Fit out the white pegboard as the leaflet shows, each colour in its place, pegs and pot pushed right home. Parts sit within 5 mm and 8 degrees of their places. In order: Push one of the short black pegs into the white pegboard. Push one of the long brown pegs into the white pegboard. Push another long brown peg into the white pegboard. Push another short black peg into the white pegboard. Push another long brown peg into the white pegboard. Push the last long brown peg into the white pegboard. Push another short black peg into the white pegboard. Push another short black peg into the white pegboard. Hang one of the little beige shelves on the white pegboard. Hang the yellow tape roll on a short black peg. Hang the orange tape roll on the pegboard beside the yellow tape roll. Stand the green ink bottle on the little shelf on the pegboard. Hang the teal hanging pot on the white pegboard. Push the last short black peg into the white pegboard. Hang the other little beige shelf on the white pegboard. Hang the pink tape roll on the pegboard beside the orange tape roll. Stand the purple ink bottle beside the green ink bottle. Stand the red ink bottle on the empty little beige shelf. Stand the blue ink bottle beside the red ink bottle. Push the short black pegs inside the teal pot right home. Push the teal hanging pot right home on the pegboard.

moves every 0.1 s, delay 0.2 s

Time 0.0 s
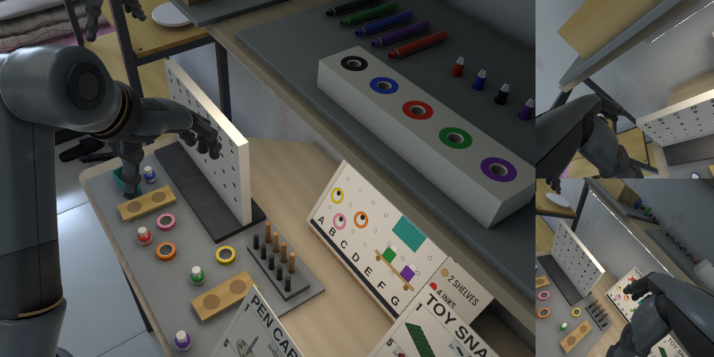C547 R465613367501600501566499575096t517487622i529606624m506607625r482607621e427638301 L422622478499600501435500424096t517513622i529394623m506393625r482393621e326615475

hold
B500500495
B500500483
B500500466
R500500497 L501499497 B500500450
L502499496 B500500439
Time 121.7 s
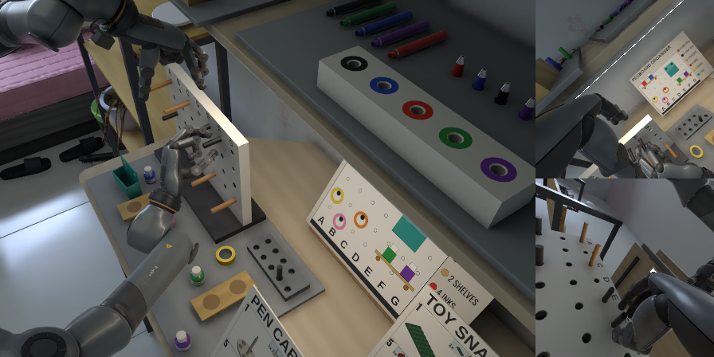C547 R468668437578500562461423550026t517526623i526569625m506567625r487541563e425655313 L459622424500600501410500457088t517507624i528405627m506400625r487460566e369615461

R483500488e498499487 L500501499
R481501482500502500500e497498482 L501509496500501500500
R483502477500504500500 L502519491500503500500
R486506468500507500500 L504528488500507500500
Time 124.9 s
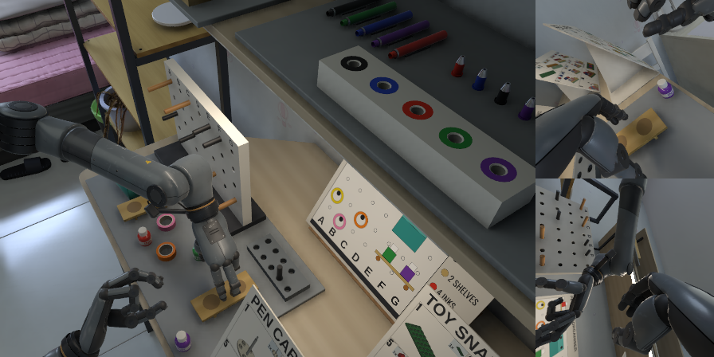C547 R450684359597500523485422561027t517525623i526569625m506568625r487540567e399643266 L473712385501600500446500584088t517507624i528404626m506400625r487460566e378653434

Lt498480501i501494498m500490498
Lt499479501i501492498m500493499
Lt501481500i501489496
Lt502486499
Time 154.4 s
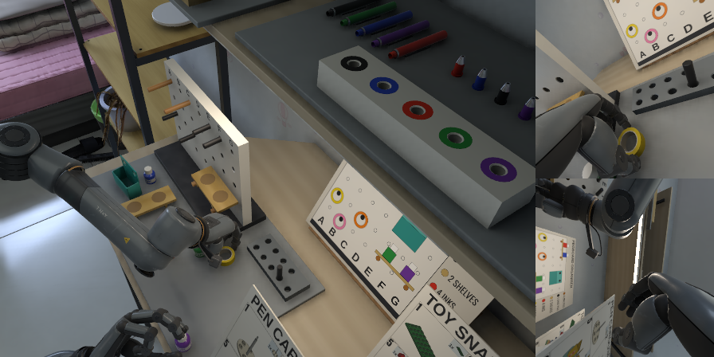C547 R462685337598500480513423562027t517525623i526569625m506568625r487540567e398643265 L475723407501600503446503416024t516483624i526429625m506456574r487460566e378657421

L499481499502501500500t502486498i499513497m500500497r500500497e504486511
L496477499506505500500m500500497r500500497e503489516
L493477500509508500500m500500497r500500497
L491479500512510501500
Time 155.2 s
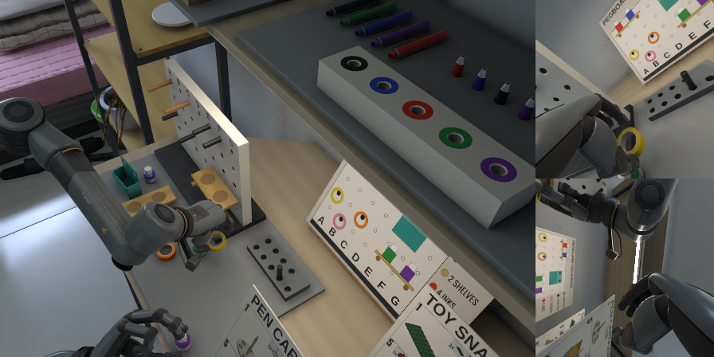C547 R462685337598500480513423562027t517525623i526569625m506568625r487540567e398643265 L470709407503597523432519429023t516482623i526429625m506456567r487460559e379651432

L485490507514511501500m500500497
L484492508514511500500m500499498r500499499
L482493510514512500500
L481494512514512500500e495485523
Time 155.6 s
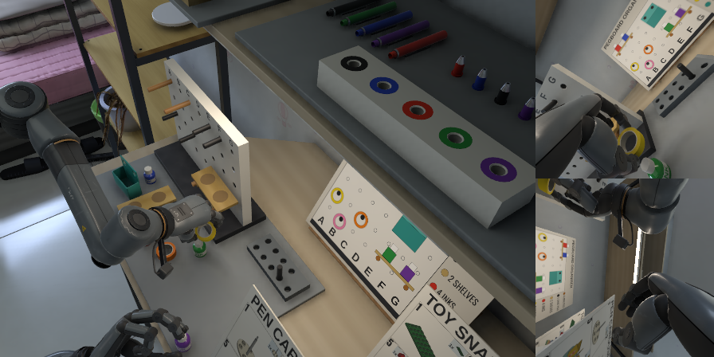C547 R462685337598500480513423562027t517525623i526569625m506568625r487540567e398643265 L464704411509590542421533448023t516483623i526429625m506456564r487459557e378648441

L480494513514511500500
L480495515514511501500
L481495517514511501500
L479496520514511501500
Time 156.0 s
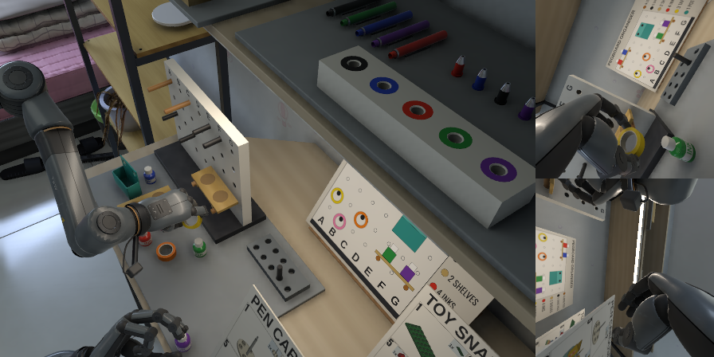C547 R462684337598500480513423562027t517525623i526569625m506568625r487540567e398643265 L455701418520578560413542475024t516483623i526429625m506455563r487458557e375641453

L478497522514511500500
L478497524514512500500e488482522
L478497526514512500500e486478522
L479497527514511501500
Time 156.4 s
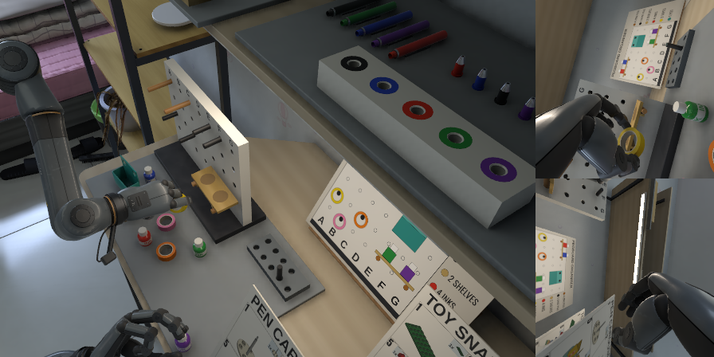C547 R462684337598500480513423562027t517525623i526569625m506568625r487540567e398643265 L448699426530565569411545496024t516483623i526429625m506455563r487458557e371637461

L481498528514511501500
L481498529514511500500
L480498531514511500500
L482499533514512500500e470493527
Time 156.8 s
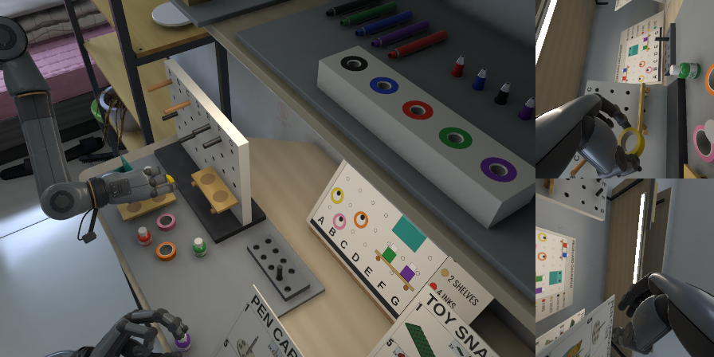C547 R462685337598500480513423562027t517525623i526569625m506568625r487540567e398643265 L438697440545548575413542525024t516483623i526429625m506455563r487458557e362627473

L484499533514512500500e464502529
L483500534514511500500t504486498r500499500e460502529
L484500534513511500500e457502526
L486499533513512500500e457501521
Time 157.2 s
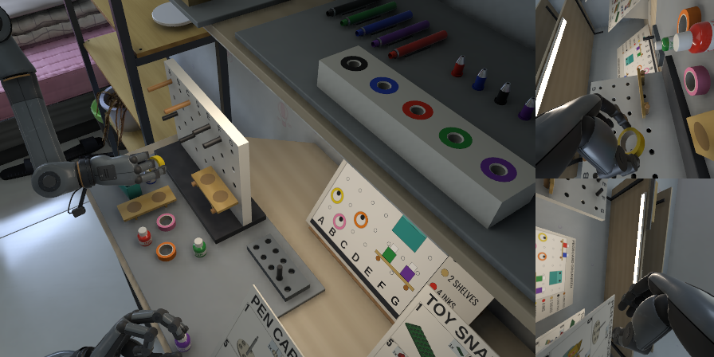C547 R462685337598500480513423562027t517525623i526569625m506568625r487540567e398643265 L432695452557533575419536546024t516483623i526429625m506455563r487458557e352625482

L487499533514512500500e456500518
L489498532514511500500e459499514
L491497532514512500500e462497510
L494497530514512500500e467496507
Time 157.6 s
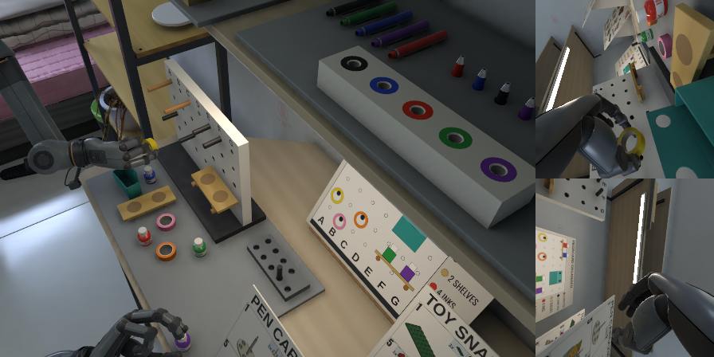C547 R462684337598500480513423562027t517525623i526569625m506568625r487540567e398643265 L426694468571516568430522568024t518483624i526429625m506455563r486457557e329625493

L497499529514512500500e475498504
L500499527513511500500e483498502
L503499525511509500500e490498501
L506500520507506500500e498500500
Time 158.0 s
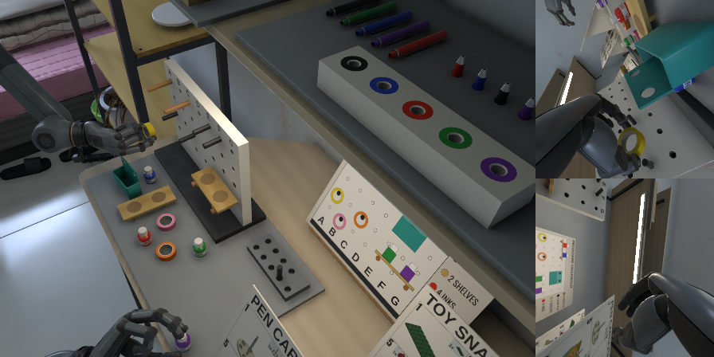C547 R462684337598500480513423562027t517525623i526569625m506568625r487540567e398643265 L425693478581504558442509581024t518483624i526429625m506455563r486457557e319624495

L508501514504504500500e502500500
L506500507
hold
hold
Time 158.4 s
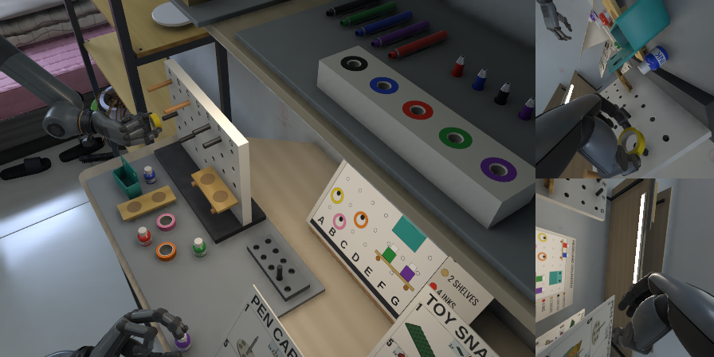C547 R462684337598500480513423562027t517525623i526569625m506568625r487540567e398643265 L428693486586499551449500586024t518483624i526429625m506455563r486457557e318624495

hold
hold
L508500504
L515501507t501486498
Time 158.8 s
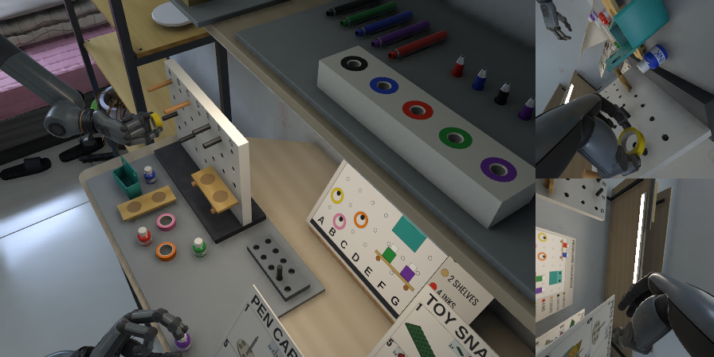C547 R462684337598500480513423562027t517525623i526569625m506568625r487540567e398643265 L428693486586499551449500586024t518483624i526429625m506455563r486457557e318624495

L518501509
L516502509501499500500
L511504507
L505505504500500500500
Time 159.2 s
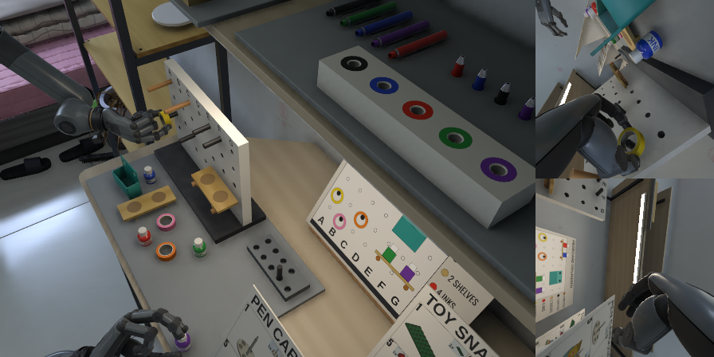C547 R462685337598500480513423562027t517525623i526569625m506568625r487540567e398643265 L434693489586499551449500586024t517483624i526429625m506455563r486457557e321625495

L502504501
hold
hold
Lt502490499i499510498
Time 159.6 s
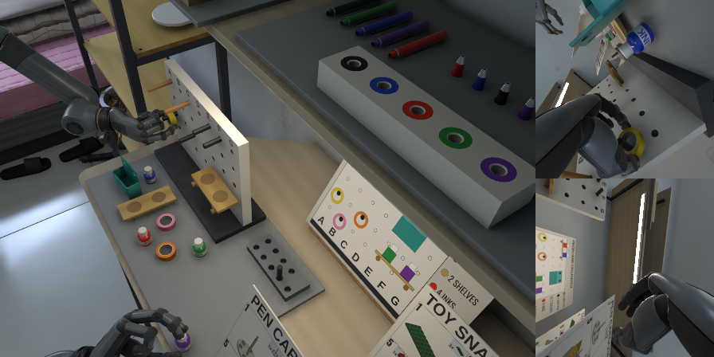C547 R462684337598500480513423562027t517525623i526569625m506568625r487540567e398643265 L436695490586498551449500586024t516483624i526429625m506455563r486457557e325627494

Lt501496500i500503500
L499500500t500501500i500499500
Lt500501500i500499500
L500500500t500502500i500498500
Lt500502500i500498500
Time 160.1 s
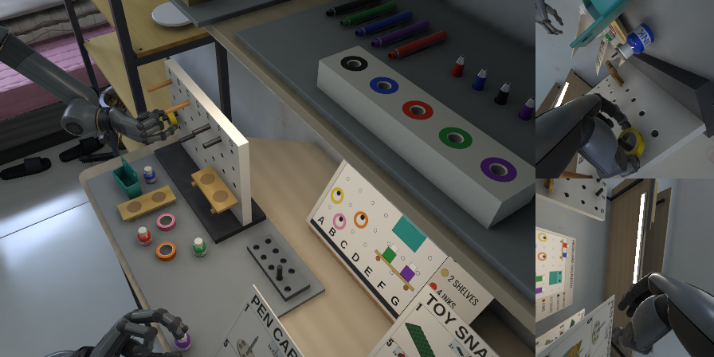C547 R462684337598500480513423562027t517525623i526569625m506568625r487540567e398643265 L436695490586498551449500586026t516484624i526428625m506455563r486457557e324627494

Lt501505500i501493500m500500502r500501502
Lt501506500i501492500m500501505r500501505
Lt501504500m500502507r500503507
Lt500501500m500501508r500502507
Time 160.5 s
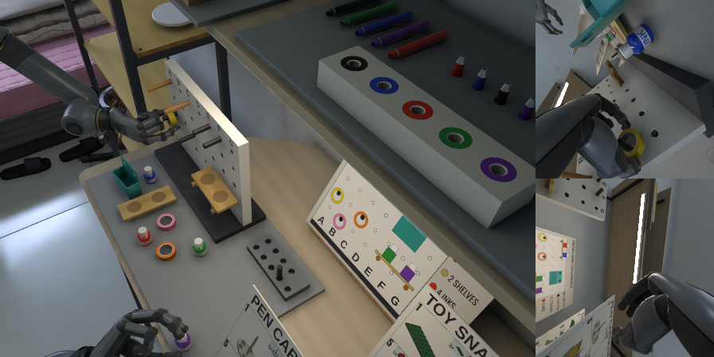C547 R462684337598500480513423562027t517525623i526569625m506568625r487540567e398643265 L436695490586498551449500586033t516488624i526421625m506455565r487458559e324627494

L499500500m500500506r500501505
L495500497m500499504r500500503
L491500494
L486499491m500500501
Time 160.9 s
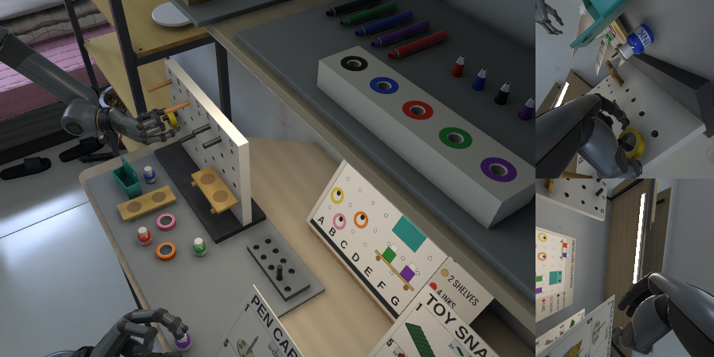C547 R462685337598500480513423562027t517525623i526569625m506568625r487540567e398643265 L435695490586498551449500586036t516490624i527419625m506456574r487460566e324627494

L483499490
L484500492
L488500494e496496500
L494500497e498497500
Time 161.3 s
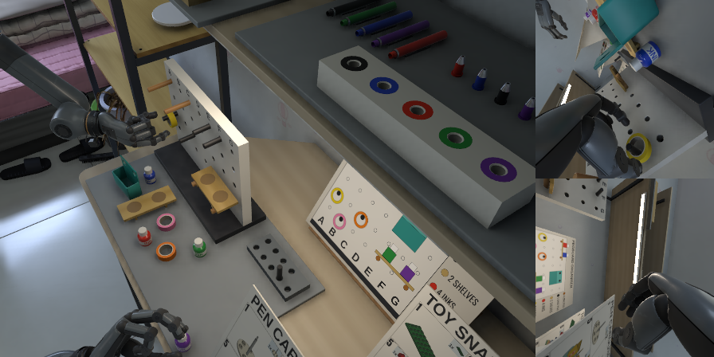C547 R462684337598500480513423562027t517525623i526569625m506568625r487540567e398643265 L429695486586498552448500586036t516490624i527419625m506456575r487460566e319626495

L499500498
hold
hold
L504496493t501498500i500503500
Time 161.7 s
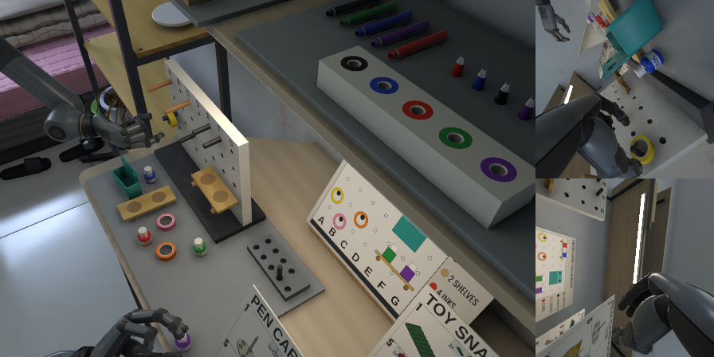C547 R462685337598500480513423562027t517525623i526569625m506568625r487540567e398643265 L427695485586498551449500586036t516490624i527419625m506456575r487460566e318626495

L509492484t500496500i499505500
L515488474
L518485468t500496500i499505500
L520482463t500497500i499505500e516497497
